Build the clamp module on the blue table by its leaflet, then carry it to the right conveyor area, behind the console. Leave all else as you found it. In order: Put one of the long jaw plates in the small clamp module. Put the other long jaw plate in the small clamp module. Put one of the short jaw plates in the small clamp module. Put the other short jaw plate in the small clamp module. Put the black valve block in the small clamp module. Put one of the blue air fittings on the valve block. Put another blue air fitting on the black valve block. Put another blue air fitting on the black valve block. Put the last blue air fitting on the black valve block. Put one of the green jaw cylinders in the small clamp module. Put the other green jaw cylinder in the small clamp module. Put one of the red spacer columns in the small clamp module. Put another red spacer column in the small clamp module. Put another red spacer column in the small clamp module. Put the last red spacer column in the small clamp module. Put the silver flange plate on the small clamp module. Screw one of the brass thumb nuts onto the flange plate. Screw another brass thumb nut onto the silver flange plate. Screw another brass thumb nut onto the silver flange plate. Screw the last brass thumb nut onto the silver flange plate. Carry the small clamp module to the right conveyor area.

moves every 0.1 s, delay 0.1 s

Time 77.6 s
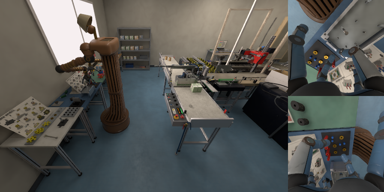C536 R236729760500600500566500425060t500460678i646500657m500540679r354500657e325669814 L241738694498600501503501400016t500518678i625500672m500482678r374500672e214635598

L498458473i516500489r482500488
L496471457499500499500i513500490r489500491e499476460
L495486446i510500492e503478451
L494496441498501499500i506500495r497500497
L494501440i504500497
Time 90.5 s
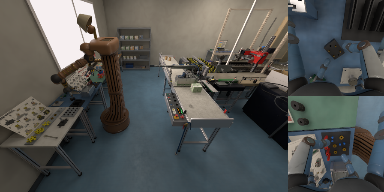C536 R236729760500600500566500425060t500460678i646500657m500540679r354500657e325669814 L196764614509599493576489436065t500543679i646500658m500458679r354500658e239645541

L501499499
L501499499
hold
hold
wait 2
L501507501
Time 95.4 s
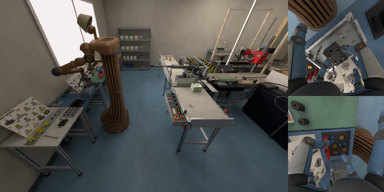C536 R236729760500600500566500425060t500460678i646500657m500540679r354500657e325669814 L242743665502599490516489402048t500533678i621500675m501465678r384500677e219641576

hold
hold
hold
hold
hold
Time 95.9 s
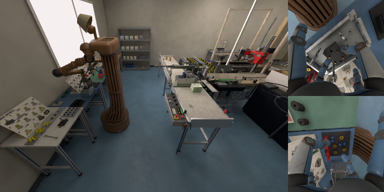C536 R236729760500600500566500425060t500460678i646500657m500540679r354500657e325669814 L242746665502599490517490402048t500533678i621500675m501465678r384500677e220641576

L501499499
hold
Lt500474487m500540476
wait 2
L501500499
L501502498501501501500
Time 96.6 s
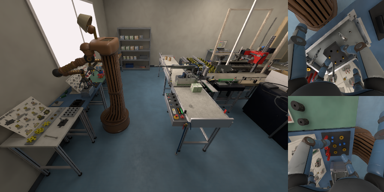C536 R236729760500600500566500425060t500460678i646500657m500540679r354500657e325669814 L242746665502599490517490402048t500533678i621500675m500465678r384500677e220642576

L501503498
L501503498
L501503498
L501503498
L501503499
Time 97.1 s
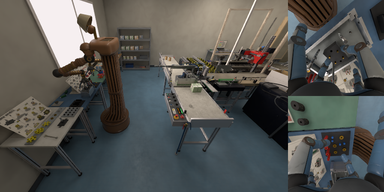C536 R236729760500600500566500425060t500460678i646500657m500540679r354500657e325669814 L242748664501600491516491402048t500533678i621500675m500465678r384500677e221643575

L500503499
L501502499
hold
L501499499
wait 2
L501501499
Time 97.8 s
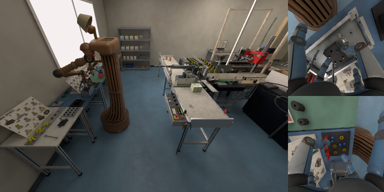C536 R236729760500600500566500425060t500460678i646500657m500540679r354500657e325669814 L242750664501600491516491402048t500533678i621500675m500465678r384500677e221644575

L501503499
L501503499
L501502499
L501501499
hold
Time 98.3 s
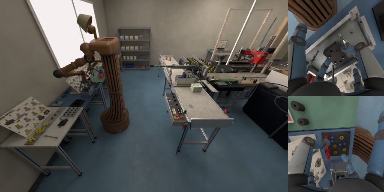C536 R236729760500600500566500425060t500460678i646500657m500540679r354500657e325669814 L242752664501600491516491402048t500533678i621500675m500465678r384500677e221645575

hold
R503503497500506500500t500505500m500494500e497497503 Lt500487494m500522490
R505506494500512500500t500510500m500489500e496492506 Lt500499500m500501500
R507509491500517500500t500511500m500488500e496490507 L501499499t500501500m500499500
R509512489500521500500t500511500m500487499e496489507 L501497499t500501500m500499500
R511515488500526500500t500503500m500498499e494488508 L502489499t500502499m500499499
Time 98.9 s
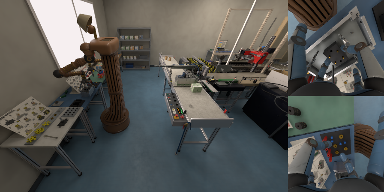C536 R238733757500600500548500413039t500471679i646500657m500529679r354500657e324665817 L242751664501600491516491402052t500535679i621500675m500463679r384500677e221644575

R512517487500529500500t500507497i497500503m500488495r503500503e492487509 L501479498t500502499m500498499
R512517487500530500500t500502500i500500501m500498500r500500501e490487508 L501473490501502500500t500502499
R512517486500530500500t500503501m500498501e494496503 L501472479501505500500t500503500i506500497r493500497
R512518485500530500500t500501502m500500503e497503498 L502479463501509499500i514500491r482500490
R512519485500530500500t500505498m500493497e498505497 L503487450501512499500t500502501i517500488m500500501r480500488
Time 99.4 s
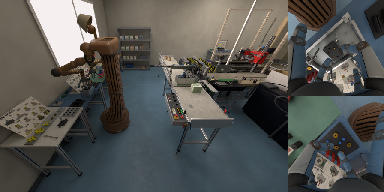C536 R244743751500600500494500400026t500477679i645500658m500523678r355500658e321662819 L242739658500600492510492401058t500538678i624500674m500461678r380500675e221634564

R512521486500530500500t500516491i497500503m500477487r503500503e500507496 L502491443501513499500i515500489r482500488
R512523487500529500500t500501500i501500499m500500501r499500499e498507496 L503493442501513499500i512500491r487500491
R510526490500523500500e497506496 L503494443501513499500i508500494r491500493
R507528493500516500500t500492505m500512507e493503498 L502494444501513499500i504500496
R504524496500509500500m500505502e492503498 L502494443501513499500i502500498
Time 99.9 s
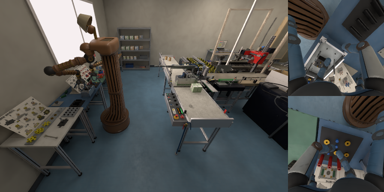C536 R250757744500600501445501417018t500481678i645500658m500518678r355500658e320665817 L243735627500600495484495401059t500540679i645500659m500461679r356500659e233616536

R501519499 L502494443501513499500i503500497r498500499
R501510499 L503494443501513499500e531456465
L503494443501513499500e531453470
L503494443501514499500i504500496e532455475
L502494444501513500500e534459478
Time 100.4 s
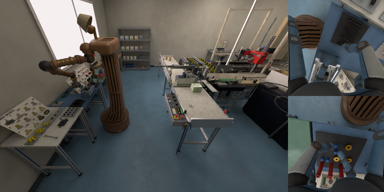C536 R250764743501600500441501419022t500479679i646500658m500521679r354500658e319666816 L244732595500600498459498409059t500540679i643500660m500461679r355500658e251592516

L502494447501512500500e543475474
L502495452501511500500i503500497e552491469
L502496460501509500500e550500472
L502497469500507500500i503500497e541505479
L501498484500504500500e523505489
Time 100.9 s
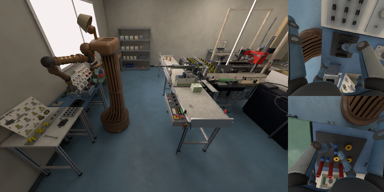C536 R250763743500600500441501419022t500479679i646500658m500521679r354500658e319666816 L244729569500600500440500420059t500540679i643500661m500461679r355500659e277585502

L501499496e506502497
Li503500497
hold
hold
Li503500497
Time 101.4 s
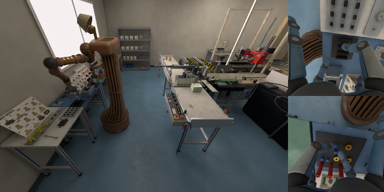C536 R250764743501600500441501419022t500479679i646500658m500521679r354500658e319666816 L244729567500600500439500421059t500540679i641500662m500461679r355500659e279586501

R501500501 L502499500
L502499501i503500497
Li503500497
R500499501 Li506500494
hold
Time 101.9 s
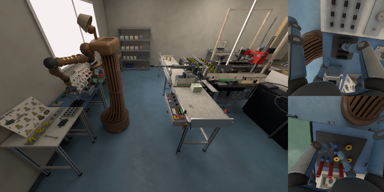C536 R250764744501600500441501419022t500479679i646500658m500521679r354500658e319666816 L244729567500600500439500421059t500540679i639500664m500461679r355500659e279586501

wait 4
R501500500
hold
hold
R500500500
hold
R501500500
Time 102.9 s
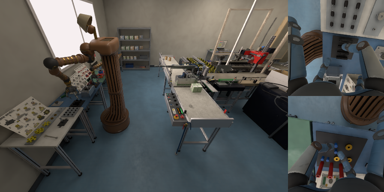C536 R250764744501600501441501419022t500479679i646500658m500521679r354500658e319666816 L244729567500600500439500421059t500540679i640500663m500461679r355500659e279586501

hold
R501501501
R501508501
R500515501
R500516500499500501500
R501513500
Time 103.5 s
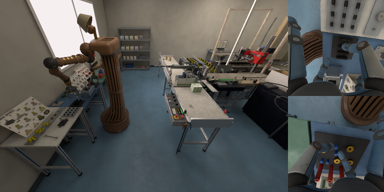C536 R249769744500600500441500419022t500479679i646500658m500521679r354500658e319668815 L244729567500600500439500421059t500540679i640500663m500461679r355500659e279586501

R501508500
R501502500
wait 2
Rt500503500m500497500
Rt500505500m500495500
Rt500505500m500495500
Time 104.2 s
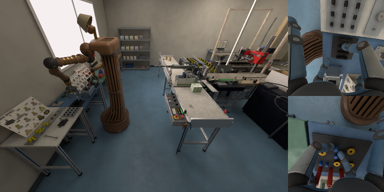C536 R250771744500600500441500419019t500481679i646500658m500520679r354500658e319668815 L244729567500600500439500421059t500540679i640500663m500461679r355500659e279586501

Rt500505500m500494500
Rt500505500m500494500
Rt500505498i499500500m500492496r501500500
Rt500514490i496500503m500478485r504500503
Rt500524483i492500506m500465473r508500506
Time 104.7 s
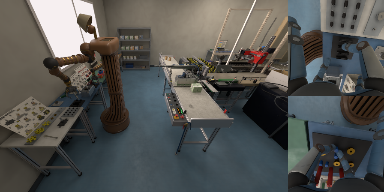C536 R250771744500600500441500419010t500485680i645500658m500515680r355500658e319668815 L244729567500600500439500421059t500540679i640500663m500461679r355500659e279586501

Rt500526481i492500506m500463470r508500506
Rt500526482i492500506m500463471r508500506
Rt500521486i492500506m501470478r508500506
Rt500516491i492500505m501478486r508500505
R501498500t500512493i492500505m502483490r508500505
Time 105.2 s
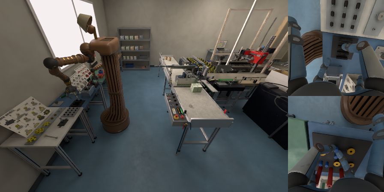C536 R250771744500600500441500419008t500486678i633500667m499513678r367500667e319668815 L244729567500600500439500421059t500540679i640500663m500461679r355500659e279586501

R501490500i492500505r508500505
R501481501i492500505r508500505
R501470501i492500504r508500504
R501462498t500514492i491500504m501481488r508500504e497491507
R498458484r507500503e488499501
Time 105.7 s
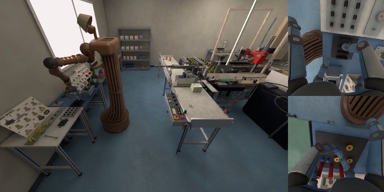C536 R250761744499600500441499419008t500486678i621500674m500514679r379500674e319664818 L244729567500600500439500421059t500540679i640500663m500461679r355500659e279586501

R496459469t500517490i496500502m501477485r504500502e476508493
R494465456t500519488m501473482e465519483
R493473448t500522486m501470479e457527474
R493478444t500524484m501466475e454530467
R493481442t500526482m501463472e454532460
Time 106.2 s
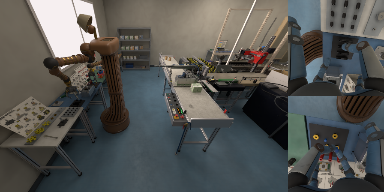C536 R246742723500600500441499419008t500486678i615500677m500514678r384500677e301674808 L244729567500600500439500421059t500540679i640500663m500461679r355500659e279586501

R493483442e455532454
R493484443e458529450
R493486444
R493487447
R494491450
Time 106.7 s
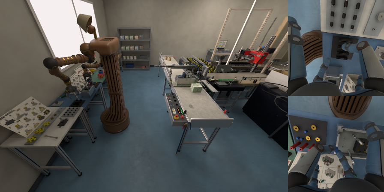C536 R241733691500600500441500419007t500487678i615500677m500514678r384500677e279689781 L244729567500600500439500421059t500540679i640500663m500461679r355500659e279586501

R494494452
R495503459e476506464
R497518472e475493486
R498526485499499501500e476484503
R500524496e481482510
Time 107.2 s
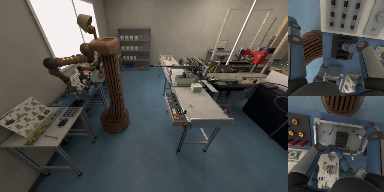C536 R238736668500600501441501419007t500487678i615500677m500514678r384500677e264690766 L244729567500600500439500421059t500540679i640500663m500461679r355500659e279586501

R500518501e488486511
R500508503e495493507
Re499498504
Rt500524483m502465474r501500501
Rt500519488i497500501m502473481r503500501
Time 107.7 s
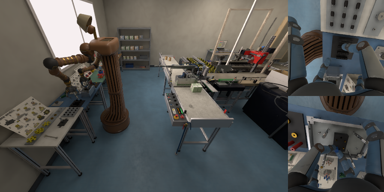C536 R238742668500600500442500419007t500487678i615500677m500514678r384500677e261686768 L244729567500600500439500421059t500540679i640500663m500461679r355500659e279586501

Rt500513492i495500502m502480488r505500502
R501500502t500511493i498500501m502483489r502500501
R501500503i501500500r499500500
Rr498500499
hold
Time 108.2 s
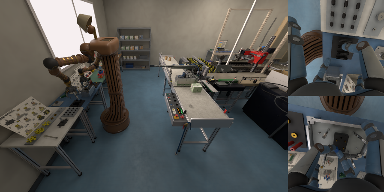C536 R238742668500600500442500419008t500486678i613500678m501514678r387500678e261686769 L244729567500600500439500421059t500540679i640500663m500461679r355500659e279586501

hold
hold
Ri501500500m500482490r499500500
hold
hold
R500500501
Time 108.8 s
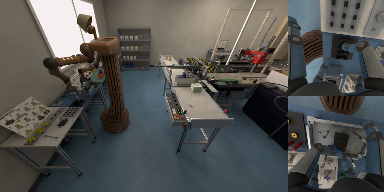C536 R238742668500600500442500419009t500486678i615500677m500514679r385500677e261686769 L244729567500600500439500421059t500540679i640500663m500461679r355500659e279586501

R499502502
R498503502
R498503502
R499503502
R500504501
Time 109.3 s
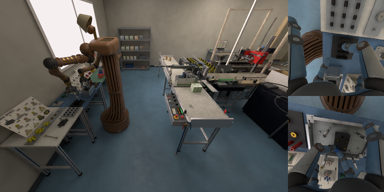C536 R236744669500600500442500419009t500486678i615500678m500514679r385500677e262686769 L244729567500600500439500421059t500540679i640500663m500461679r355500659e279586501

R501504501
R501504501
R501504501
R501505501
hold
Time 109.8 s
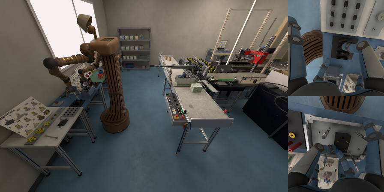C536 R236746669500600500442500419008t500486678i615500678m500514679r385500677e262687769 L244729567500600500439500421059t500540679i640500663m500461679r355500659e279586501

Rt500515491m501478486r499500500
R501500501t500519489i501500499m501473482
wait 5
R501500501t500510494m501484491
R501499501t500501499m500498499
Rt500499500m500501500
R501497501t500499500m500501500
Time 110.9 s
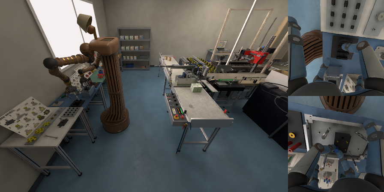C536 R236746669500600500442500419011t500485679i616500677m500515679r384500677e262687769 L244729567500600500439500421059t500540679i640500663m500461679r355500659e279586501

R501488502t500499499m500502499
R501478502t500498499m500502499e487490501
R501468501t500496500i511500494m500504500r489500494e483487500
R501463505500499499500t500496501i520500489r483500490e487489501
R503471522500494499500t500497501i520500488r478500486e496486518
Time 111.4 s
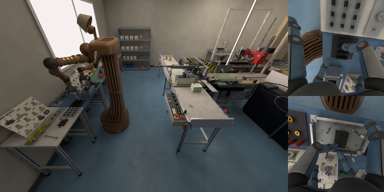C536 R236733670500600499442500418019t500481678i626500672m500520679r375500673e257682770 L244729567500600500439500421059t500540679i640500663m500461679r355500659e279586501

R504484541500488500500i517500488r484500489e506479539
R505499552500485500500i511500491m500501500r487500491
R505511556500483500500i508500494r492500494
R505518556500483499500r495500496
R505520554501484499500i502500499r498500498
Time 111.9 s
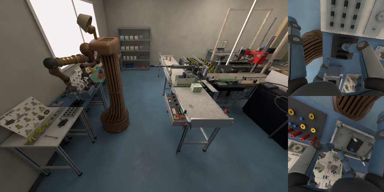C536 R238734696500600499468499405022t500479679i646500658m500521679r355500658e267669797 L244729567500600500439500421059t500540679i640500663m500461679r355500659e279586501

R505521552501485500500
R505521552500485500500
R505522553500484499500i501500499
R505522553500484499500
R505524551500486500500
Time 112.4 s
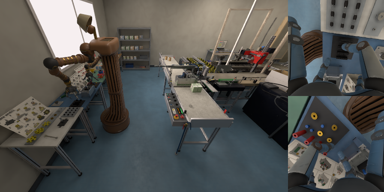C536 R241746725500600500498500400022t500479679i645500659m500521679r354500658e282650818 L244729567500600500439500421059t500540679i640500663m500461679r355500659e279586501

R505525547500487500500
R503526536500489500500
R502527524500493500500
R502524511
R501519502
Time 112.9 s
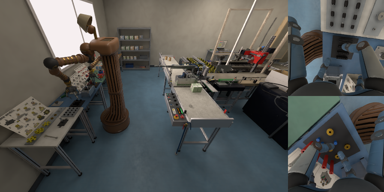C536 R242761743501600499516499401022t500479679i645500659m500521679r354500658e289644823 L244729567500600500439500421059t500540679i640500663m500461679r355500659e279586501

R501510500
R501502500501500501500
R501499500
hold
hold
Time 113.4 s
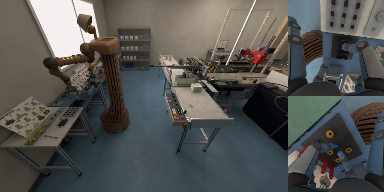C536 R242764743500600500515500401022t500479679i645500659m500521679r354500658e289646822 L244729567500600500439500421059t500540679i640500663m500461679r355500659e279586501

hold
R501500499
R501499499
R501499499
hold
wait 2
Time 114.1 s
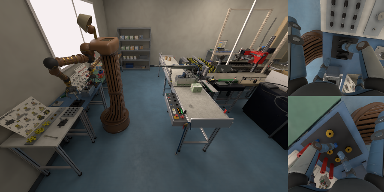C536 R242764742500600500515500401022t500479679i645500659m500521679r354500658e289646822 L244729567500600500439500421059t500540679i640500663m500461679r355500659e279586501

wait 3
R501508501
R501516501499500500500
R501516501
R501513501
R501508500
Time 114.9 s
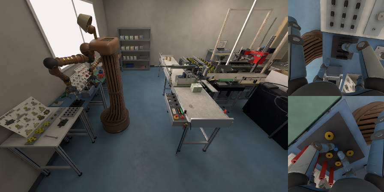C536 R242770742500600499515499401022t500479679i645500659m500521679r354500658e289650821 L244729567500600500439500421059t500540679i640500663m500461679r355500659e279586501

hold
hold
hold
Rt500505500m500495500
hold
Rt500505500m500494500
